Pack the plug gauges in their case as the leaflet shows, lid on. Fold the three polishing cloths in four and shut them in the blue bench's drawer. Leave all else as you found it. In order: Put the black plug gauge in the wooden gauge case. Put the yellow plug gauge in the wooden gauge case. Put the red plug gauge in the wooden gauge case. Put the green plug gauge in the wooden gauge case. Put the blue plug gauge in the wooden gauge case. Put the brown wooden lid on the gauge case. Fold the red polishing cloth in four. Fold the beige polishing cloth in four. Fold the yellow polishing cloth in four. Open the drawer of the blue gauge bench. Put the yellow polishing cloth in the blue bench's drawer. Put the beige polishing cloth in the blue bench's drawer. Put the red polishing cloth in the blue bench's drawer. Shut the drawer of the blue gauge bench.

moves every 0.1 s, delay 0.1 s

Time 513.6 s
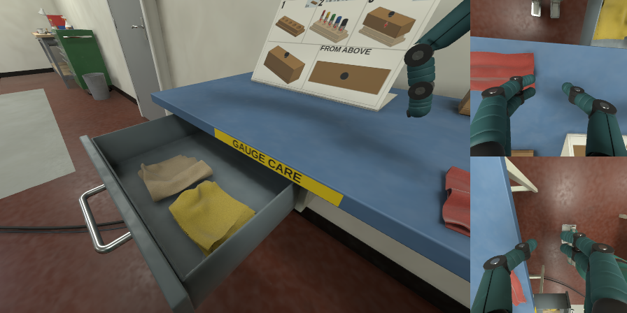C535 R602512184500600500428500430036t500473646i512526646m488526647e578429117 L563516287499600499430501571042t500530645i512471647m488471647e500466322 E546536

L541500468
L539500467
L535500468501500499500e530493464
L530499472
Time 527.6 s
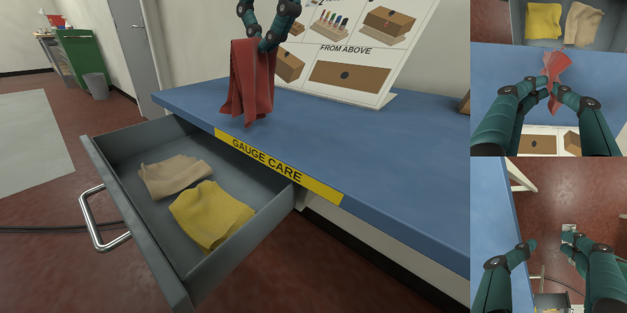C535 R602512184500600500428500430036t500473646i512526646m488526647e578429117 L515504333500600499430501572000t500510645i512492645m488495647e441455339 E546536

hold
hold
hold
hold
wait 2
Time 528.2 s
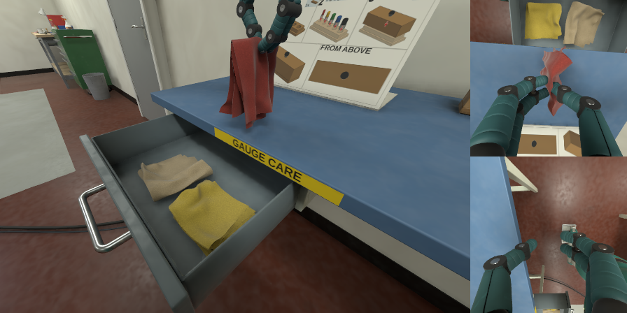C535 R602512184500600500428500430036t500473646i512526646m488526647e578429117 L515504333500600499430501572000t500510645i512492645m488495647e441455339 E546536

hold
L495500504
L490500508
L484500512
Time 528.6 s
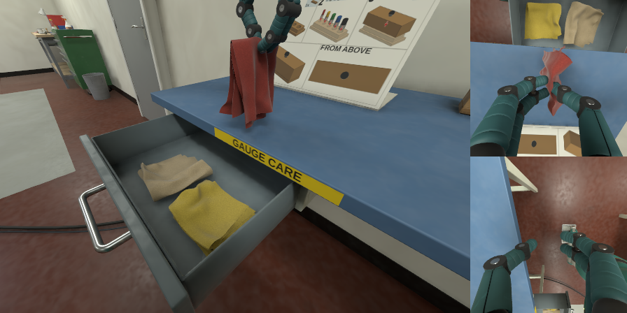C535 R602512184500600500428500430036t500473646i512526646m488526647e578429117 L514504334500600499430501572000t500510645i512492645m488495647e439455338 E546536

L480500516
L475500518
L473500519
L472500519
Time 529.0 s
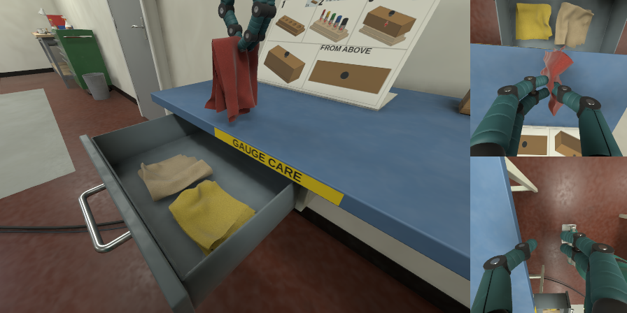C535 R602512184500600500428500430036t500473646i512526646m488526647e578429117 L505504341501600499430501572000t500510645i512492645m488495647e429453336 E546536

L472500518
L471500517
L471500517
L472500517499500500500
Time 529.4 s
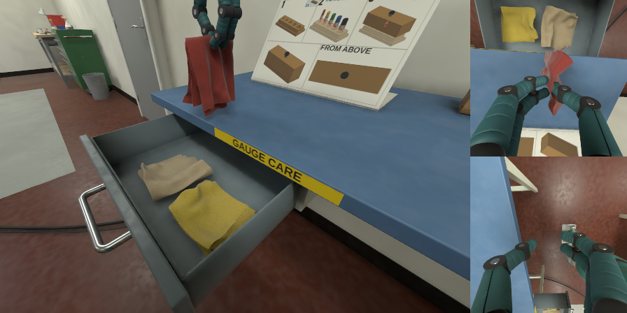C535 R602512184500600500428500430036t500473646i512526646m488526647e578429117 L492504349501600500430501572000t500510645i512492645m488495647e418449332 E546536

L472500516
L472500516
L471500516
L471500515
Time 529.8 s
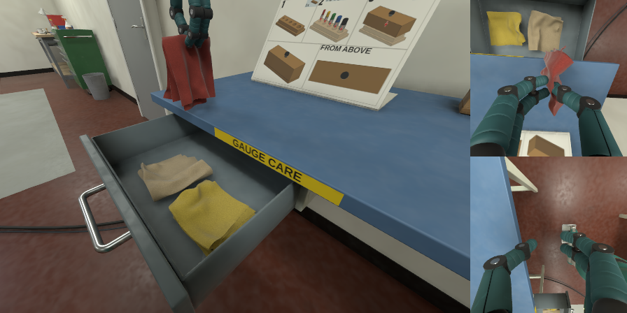C535 R602512184500600500428500430036t500473646i512526646m488526647e578429117 L480504357501600499430501572000t500510645i512492645m488495647e410446327 E546536

L471500514
L470500513
L468501511
L466502509
